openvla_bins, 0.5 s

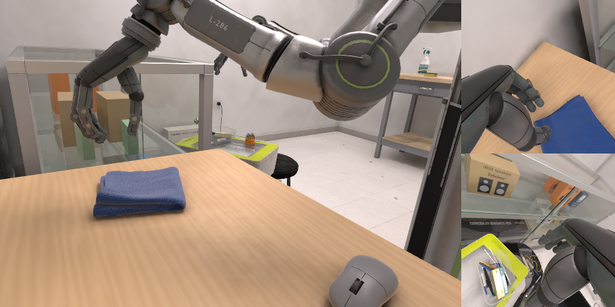R 1 -380 1441, -5 95 32, -98 -11 19, 114, tips 18 -13 147, 25 124 148, 5 125 149, -15 125 145, -33 123 122. L -211 -44 566, 6 93 35, 96 -15 23, 36, tips 18 -29 148, 25 -83 149, 5 -83 149, -15 -83 144, -33 -86 130. Camera 577, 5 -95 -32

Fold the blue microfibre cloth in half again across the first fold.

128 128 128 128 128 128 255 128 128 128 128 128 128 128 128 128 128 128 128 128 128 128 163 124 127 128 128 128 80 128 128 128 128 128 128 128 128 128 128 128 128 128 128 128
